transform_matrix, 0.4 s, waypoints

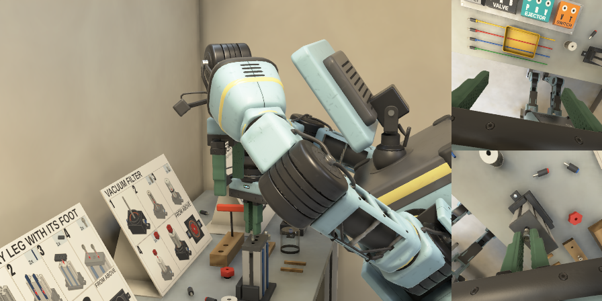R 447 -68 180, 1 0 -100, 90 -43 1, 12. L 411 264 385, 0 0 -100, 0 -100 0, 110. Base. Camera 110 1341 679, 27 -94 -21, -96 -27 -2
right matrix: 0.431 0.902 0.008 0.447 0.902 -0.431 0.001 -0.068 0.004 0.007 -1.000 0.180; gripper: 0.012
left matrix: 1.000 0.000 0.000 0.411 0.000 -1.000 -0.005 0.264 0.000 0.005 -1.000 0.385; gripper: 0.110
base: 0.000 0.000 0.000

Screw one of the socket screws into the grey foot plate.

right matrix: 0.432 0.902 0.008 0.447 0.902 -0.432 0.000 -0.070 0.004 0.007 -1.000 0.174; gripper: 0.000
left matrix: 1.000 0.001 0.000 0.410 0.001 -1.000 -0.001 0.263 0.000 0.001 -1.000 0.385
